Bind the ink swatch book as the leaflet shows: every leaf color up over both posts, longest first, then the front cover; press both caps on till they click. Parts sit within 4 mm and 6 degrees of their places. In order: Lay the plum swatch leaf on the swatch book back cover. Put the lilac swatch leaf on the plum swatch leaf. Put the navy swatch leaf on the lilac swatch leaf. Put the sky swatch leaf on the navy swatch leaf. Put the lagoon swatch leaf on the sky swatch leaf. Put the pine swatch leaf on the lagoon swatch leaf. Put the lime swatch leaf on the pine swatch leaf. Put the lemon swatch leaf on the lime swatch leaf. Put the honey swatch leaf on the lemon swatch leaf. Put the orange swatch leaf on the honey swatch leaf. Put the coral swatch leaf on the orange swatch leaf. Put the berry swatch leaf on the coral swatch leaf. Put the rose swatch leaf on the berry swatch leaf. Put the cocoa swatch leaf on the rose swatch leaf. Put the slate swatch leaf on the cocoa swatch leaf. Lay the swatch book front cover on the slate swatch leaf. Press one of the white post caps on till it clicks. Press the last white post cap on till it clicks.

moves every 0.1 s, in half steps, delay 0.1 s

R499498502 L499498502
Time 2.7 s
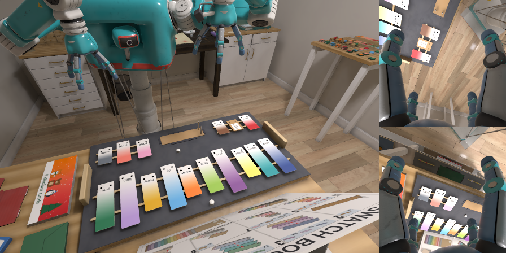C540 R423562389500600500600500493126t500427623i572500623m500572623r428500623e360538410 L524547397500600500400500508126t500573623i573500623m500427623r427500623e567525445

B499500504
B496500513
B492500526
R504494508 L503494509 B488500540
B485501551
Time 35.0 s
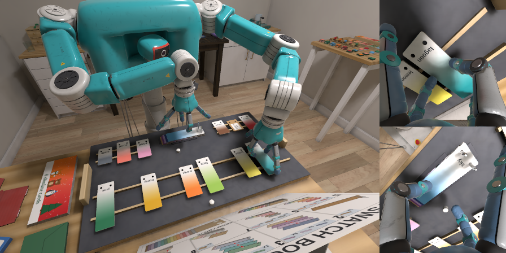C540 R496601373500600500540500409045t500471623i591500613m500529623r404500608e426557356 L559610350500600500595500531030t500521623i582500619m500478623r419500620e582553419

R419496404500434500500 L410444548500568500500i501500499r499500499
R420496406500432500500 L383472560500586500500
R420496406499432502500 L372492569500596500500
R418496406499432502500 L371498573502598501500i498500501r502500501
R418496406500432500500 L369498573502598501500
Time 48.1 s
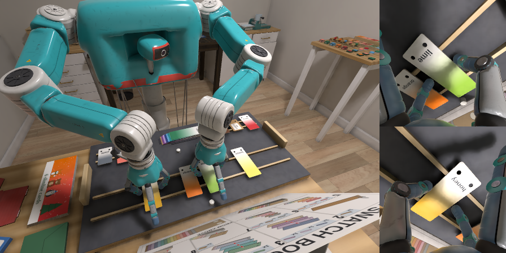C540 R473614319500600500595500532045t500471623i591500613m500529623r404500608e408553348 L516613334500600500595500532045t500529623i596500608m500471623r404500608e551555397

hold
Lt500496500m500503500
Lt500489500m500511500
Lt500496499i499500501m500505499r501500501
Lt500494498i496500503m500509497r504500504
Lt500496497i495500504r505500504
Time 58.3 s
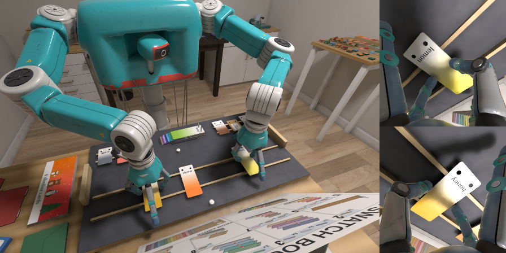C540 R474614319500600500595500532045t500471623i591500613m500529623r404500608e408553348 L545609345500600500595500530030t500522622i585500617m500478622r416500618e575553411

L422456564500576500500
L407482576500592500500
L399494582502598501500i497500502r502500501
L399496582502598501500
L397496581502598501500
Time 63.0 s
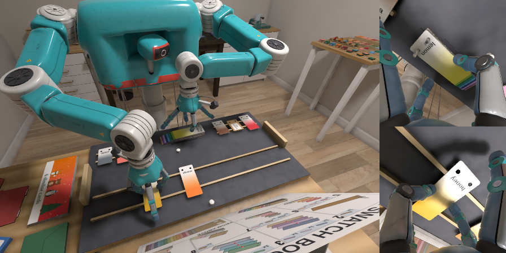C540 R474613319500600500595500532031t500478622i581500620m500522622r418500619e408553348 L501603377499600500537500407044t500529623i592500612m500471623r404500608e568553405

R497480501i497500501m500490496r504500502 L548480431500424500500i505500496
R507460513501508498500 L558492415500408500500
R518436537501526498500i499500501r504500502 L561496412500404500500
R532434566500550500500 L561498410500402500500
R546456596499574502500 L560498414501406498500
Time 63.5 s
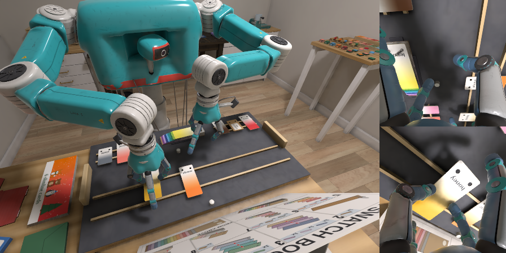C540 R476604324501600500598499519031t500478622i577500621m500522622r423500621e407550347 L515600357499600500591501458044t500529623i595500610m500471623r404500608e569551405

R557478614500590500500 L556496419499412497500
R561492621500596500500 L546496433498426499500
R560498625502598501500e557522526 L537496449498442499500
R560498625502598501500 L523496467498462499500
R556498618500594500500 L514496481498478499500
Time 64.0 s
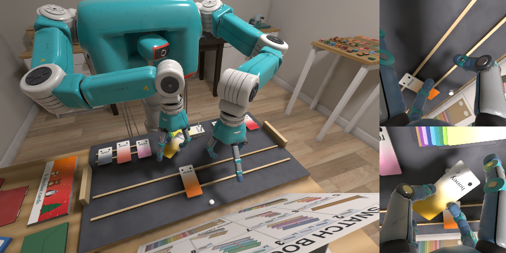C540 R491600354500600500580500440031t500478622i576500622m500522622r424500622e418553351 L528600338500600500597500525044t500529623i596500609m500471623r404500608e564549401

R547502600500582500500
R536506574501562498500 L500498500500498500500
R523510547501540498500
R513510527500522500500
R505504512500510500500
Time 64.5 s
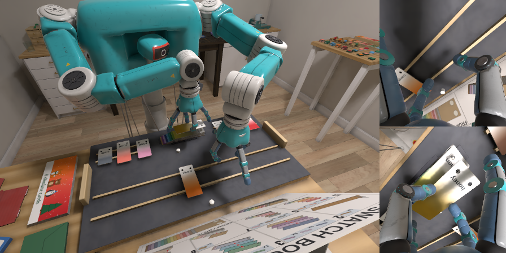C540 R501602375500600500535500406031t500478622i576500622m500522622r424500622e431559360 L529600336500600500595500532044t500529623i596500609m500471623r404500608e563549401

hold
hold
R499498502
hold
R498498506
R496498513
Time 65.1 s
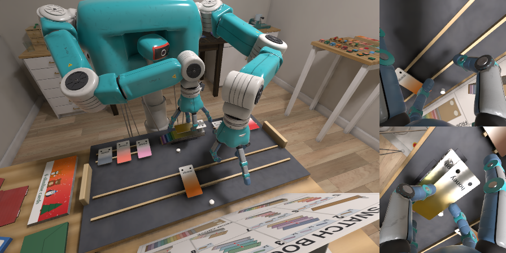C540 R502603376500600500532500405031t500478622i576500622m500522622r424500622e431560361 L529600336500600500595500531044t500529623i596500609m500471623r404500608e563549401

R495500517
R495504515
R497506510
R499504504
R499504502
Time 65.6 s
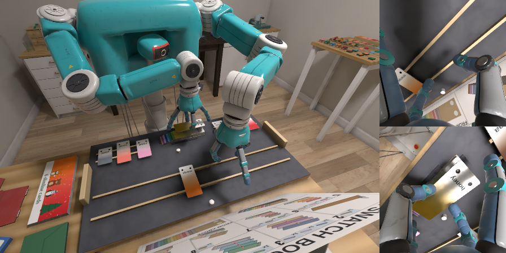C540 R501604378500600500532500405031t500478622i576500622m500522622r424500622e431561361 L529600336500600500595500531044t500529623i596500609m500471623r404500608e563549401

R499506502
R499510502
R499518502
R499522502
R499516502
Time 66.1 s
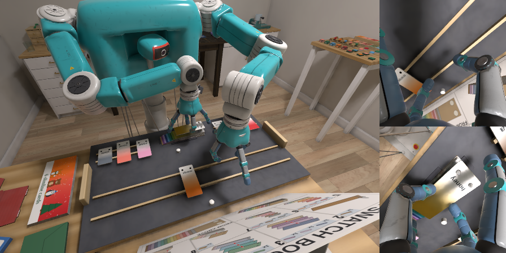C540 R501608378500600500532500405031t500478622i576500622m500522622r424500622e431563362 L529600336500600500595500531044t500529623i596500609m500471623r404500608e563549401

R499508502
hold
hold
Rt500507497i500500499m500490496r501500500
Rt500504499m500494499
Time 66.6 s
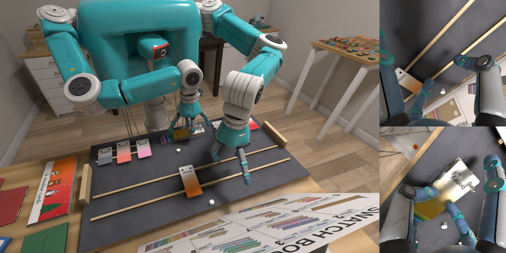C540 R501610378500600500532500405017t500483620i576500622m500514619r424500622e431564362 L529600336500600500595500531044t500529623i596500609m500471623r404500608e563549401

Rt500496503i516500490m500507505r484500491
Rt500495503i521500487m500507504r479500487
Rt500499501i513500492m500502501r489500493
Rt500499500i507500494m500501500r493500494
R499496502t500495501i503500497m500506501r496500496
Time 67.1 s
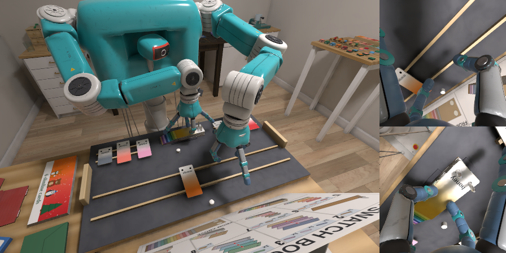C540 R501610378500600500532500405021t500482622i592500612m500516621r409500613e431564362 L529600336500600500595500531044t500529623i596500609m500471623r404500608e563549401

Rt500490501i504500497m500512502r495500496
Rt500491501m500512502
Rm500508501
hold
Rt500499500
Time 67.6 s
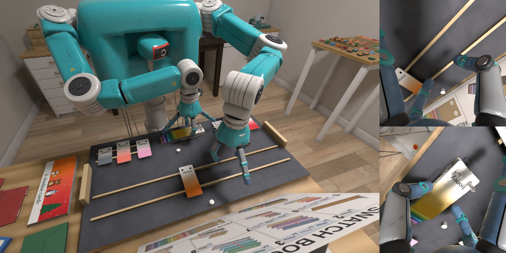C540 R501610379500600500532500405043t500472623i596500608m500528623r404500608e431564362 L529600336500600500595500531044t500529623i596500609m500471623r404500608e563549401

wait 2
R499496502
R499490502
R499484502
R499476502
R497470501 L497496501
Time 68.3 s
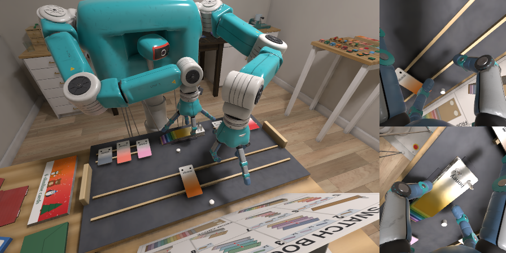C540 R501608379500600500532500405045t500471623i596500609m500529623r404500609e431564362 L529600336500600500595500531044t500529623i596500609m500471623r404500608e563549401

R477462493500484500500e485470474 L480496496
R451458481500464500500e459458456 L458498487
R420468467500438500500e428466448 L425504477
R393484459500416500500 L399510469
R378494456499404502500 L398524471
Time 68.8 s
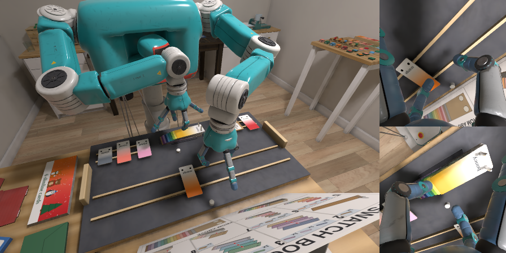C540 R489600373501600500562499422045t500471623i596500609m500529623r404500609e422556354 L517601333500600500595500531044t500529623i596500609m500471623r404500608e556549397

R376498453499402502500 L418532475
R380506455499402502500 L445528483498500499500
R381516453499402502500 L466518489
R393526459501414503500 L484508497
R411534468501428503500
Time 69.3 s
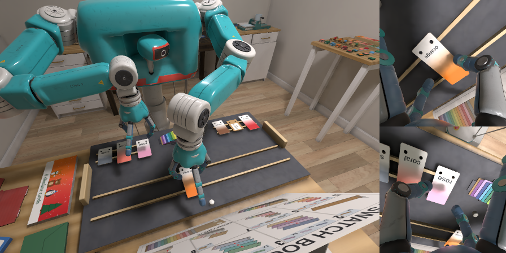C540 R456602361501600499600499499045t500471623i596500609m500529623r404500609e389553346 L501608327500600500595500532044t500529623i596500609m500471623r404500608e536550391

R439530479500450500500 L499498502
R464518487500470500500
R481508494500484500500
hold
hold
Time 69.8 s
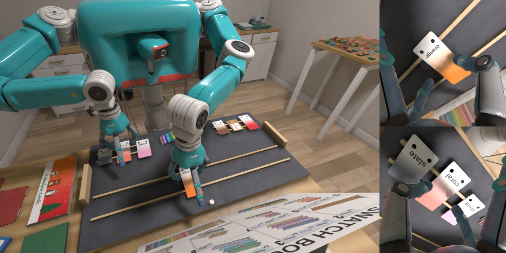C540 R444608356501600500595499532045t500471623i596500609m500529623r404500609e372552348 L500608327500600500595500531044t500529623i596500609m500471623r404500608e535550391

hold
R500504500 L504504501500502500500
R501516498 L506514502500504500500
R501522498499500502500 L506520502
R500518500 L504518501500502500500
R499512502 L501512503
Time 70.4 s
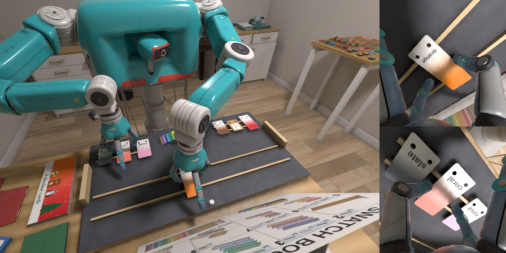C540 R444612355500600500595500532045t500471623i596500609m500529623r404500609e373554349 L502612327500600500595500530044t500529623i596500609m500471623r404500608e535552391

L499504502
R499500502
L499498502
hold
hold
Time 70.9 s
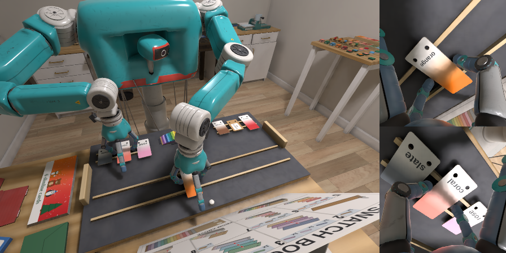C540 R444614355500600500595500532045t500471623i596500609m500529623r404500609e373555349 L502613327500600500596500529044t500529623i596500609m500471623r404500608e535553391

Lt500498500m500503500
Lt500490500m500511500
Lt500497500m500504499r501500501
Lt500495498i498500501m500509497r504500503
Li497500503r505500504
Lt500493498i496500503m500509497r505500504
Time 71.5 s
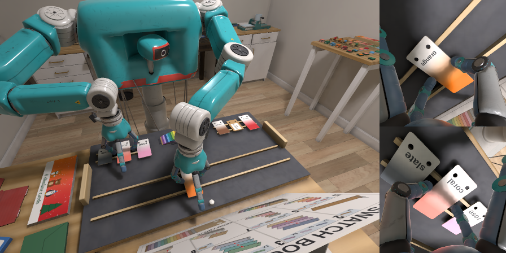C540 R444613356500600500595500532045t500471623i596500609m500529623r404500609e373555349 L502613327500600500596500529033t500524622i594500611m500477622r406500610e535553391

Li497500502m500508498r505500504
L499496502t500494498i497500503m500509497r505500504
L499494502t500493498i494500504m500511496r506500504
L499484502t500493497m500512495r506500504
L499472502498502499500i494500504r506500504
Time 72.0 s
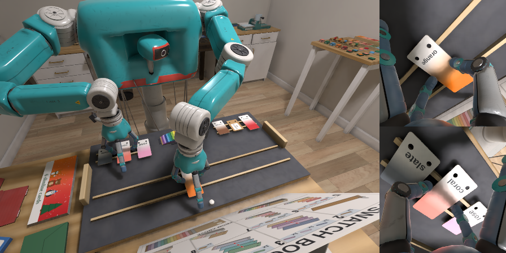C540 R444614355500600500595500532045t500471623i596500609m500529623r404500609e373555349 L502613327500600500596500529030t500522623i587500616m500479622r413500616e535553391

L498450520498516499500i494500503r506500503
L498432546500536500500i494500503r506500503
L499442577500562500500i495500503r505500503
L499468604500582500500i495500503r505500502
L496488620502594501500
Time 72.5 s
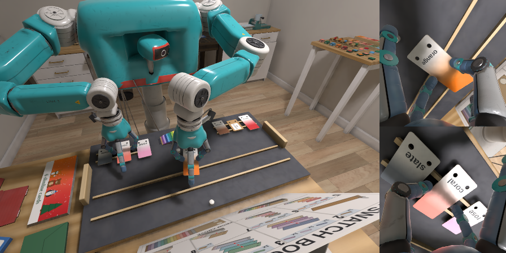C540 R444613355500600500595500532045t500471623i596500609m500529623r404500609e373555349 L501601339500600499600500496030t500523622i579500620m500479622r421500621e547549393

L496496622502598501500
L496498622503596499500
L496498622503596499500
L497502606502584501500
L497506583502568501500
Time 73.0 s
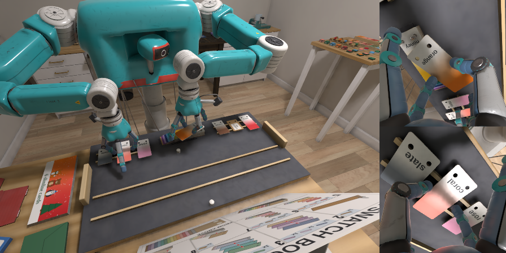C540 R444614356500600500595500532045t500471623i596500609m500529623r404500609e373555349 L501600371500600499561499420030t500523622i576500622m500479622r425500622e564550402

L499508558502548501500
L499510537502530501500
L499506518500516500500
hold
hold
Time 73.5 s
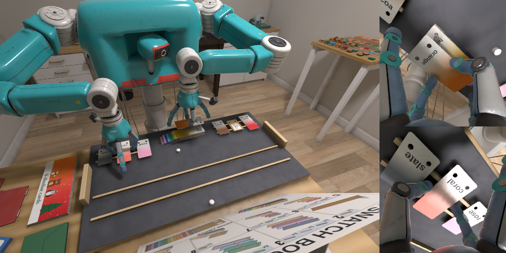C540 R444614356500600500595500532045t500471623i596500609m500529623r404500609e373555349 L500603382499600500531500405030t500523622i576500622m500479622r425500622e569552406

L499496502
hold
L502498494
L504498487
L504500489
L502500492500498500500
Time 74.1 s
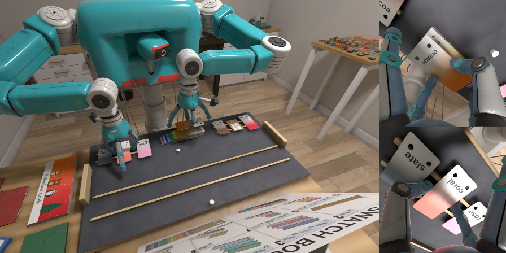C540 R444614356500600500595500532045t500471623i596500609m500529623r404500609e373555349 L501603380500600500531500405030t500523622i576500622m500479622r425500622e569552406

L501502498
L500504500
L499506502
L499506502
L499512502
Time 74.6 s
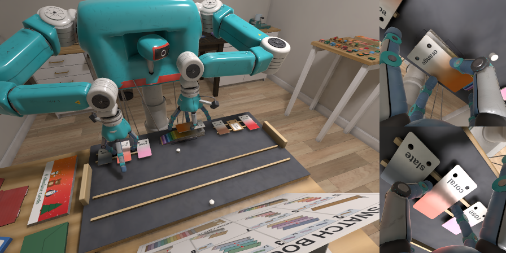C540 R444614356500600500595500532045t500471623i596500609m500529623r404500609e373555349 L501605379500600500532500405030t500523622i576500622m500479622r425500622e569552406

L499518502
L499516502
L499508502
L499502502
hold
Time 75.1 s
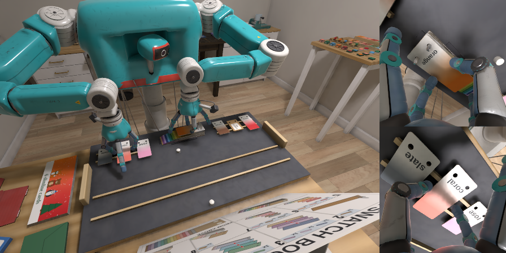C540 R444614356500600500595500532045t500471623i596500609m500529623r404500609e373555349 L501609379499600500532500405030t500523622i576500622m500479622r425500622e568555406

hold
Rt500503500m500497500
Rt500511500m500489500 Lt500495498i504500498m500508497r496500499
Rt500503499m500494498r501500501 Lt500501499i510500494m500500499r490500495
Rt500505498i498500502m500491497r503500503 Lt500506501i518500488m500494501r485500491
Ri496500503m500492496r504500504 L500496500t500506501m500492501r483500488
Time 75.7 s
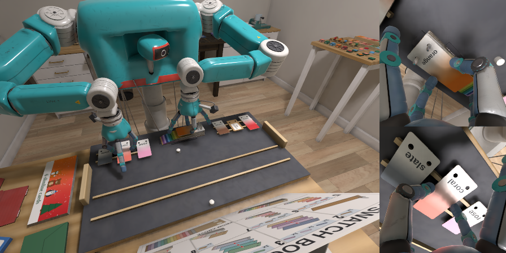C540 R444613356500600500595500532037t500475624i596500609m500525624r404500609e373555349 L501609379500600500532500405030t500523622i580500620m500479622r421500620e568555406

Rt500507498i495500504m500491497r504500504 Lt500505501i511500492
Ri495500504m500491497r504500503
Rt500506498i495500504m500490497r504500503 Lr497500498
Rt500507497i495500504m500489496r504500503
Rt500508497i494500504m500488495r502500502 L499496502
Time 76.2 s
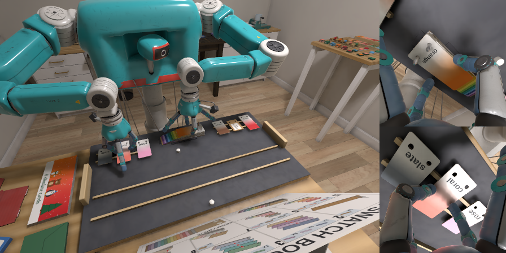C540 R444613356500600500595500532031t500478622i590500614m500522622r411500615e373555349 L501609379500600500532500405044t500529623i596500609m500471623r404500608e568555406

Rr501500501 L499494502
L499490502
Ri496500502r501500501 L499484502
R499498502i495500503 L499478502
R499494502 L502472501
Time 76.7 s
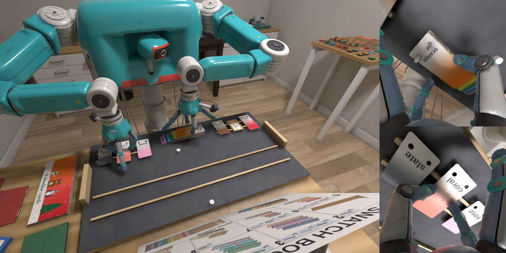C540 R444613356500600500595500532031t500478622i583500618m500522622r414500617e373555349 L501608379499600500532500405044t500529623i596500609m500471623r404500609e569554406

R499486502i496500502 L521466506500484500500
R502474501500502500500 L548460515500464500500
R522452509498518499500 L583470523500438500500
R549432519498538499500i498500501 L612486530500416500500
R582442532500562500500 L627496535500406500500
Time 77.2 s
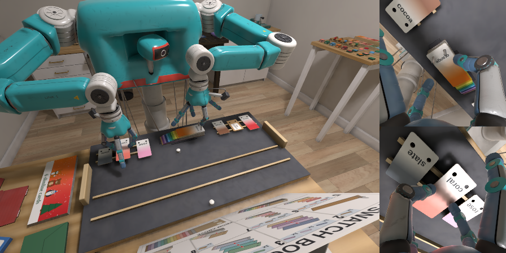C540 R446608356500600500596500527031t500478622i578500621m500522622r415500618e374553348 L511600382500600499555500417044t500529623i596500609m500471623r404500609e577550412

R611466541500584500500 L632496534500402500500
R626486545500596500500 L630504534502402501500
R629494544500598500500 L624514532502404501500
R627496543499598497500 L608526529501416498500
R624496545499598497500 L591532524501430498500
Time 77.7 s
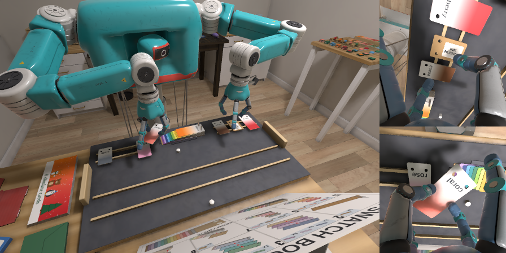C540 R475600366499600500589501455031t500478622i576500622m500522622r415500618e405555348 L545601390499600500600501491044t500529623i596500609m500471623r404500609e596546442

R609500540499586497500 L564528518500452500500e512488550
R589506532498570499500 L540518512500470500500
R560508523500550500500 L519506506501486498500
R537510516501530498500
R517506505499514497500
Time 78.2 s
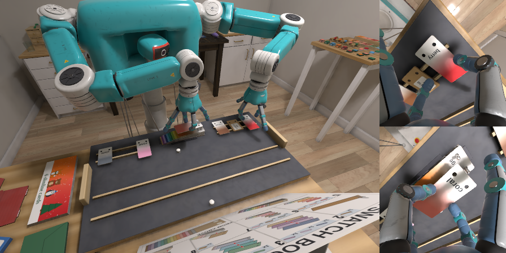C540 R501602375498600500538500408031t500478622i576500622m500522622r415500618e431557360 L561608394500600500595500532044t500529623i596500609m500471623r404500609e600543455

hold
hold
R499496504 L497498501
R496498511 L499506502
R494498519 L501516504497498501500
